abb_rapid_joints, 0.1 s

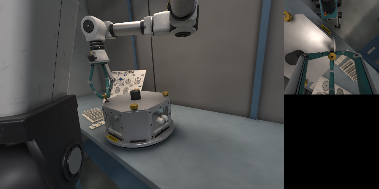R joints 82 26 -83 101 -98 94 -162, 450 5 191, 0 0 -100, 56 83 0, 23, tips 0 -15 199, 15 10 199, -17 10 199. Torso joints 423. Base. Camera -143 -169 328, 97 1 -25, -2 -99 -10
MoveAbsJ [81.8,26.1,-83.2,100.6,-97.5,94.3,-162.1], vmax, fine, tool0;
g_MoveTo 22.6;
Set_thumb [0.0,-14.9,198.6];
Set_index [15.5,10.2,199.4];
Set_middle [-16.7,10.3,199.4];
Set_torso [422.9];
Set_base [0.0,0.0,0.0];

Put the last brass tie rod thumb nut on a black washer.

MoveAbsJ [81.6,26.1,-83.2,100.5,-97.7,94.1,-162.1], vmax, fine, tool0;
g_MoveTo 7.7;
Set_thumb [0.0,1.9,193.3];
Set_index [-15.2,-3.4,186.4];
Set_middle [14.3,-2.7,185.4];
Set_base [0.0,-0.1,0.0];
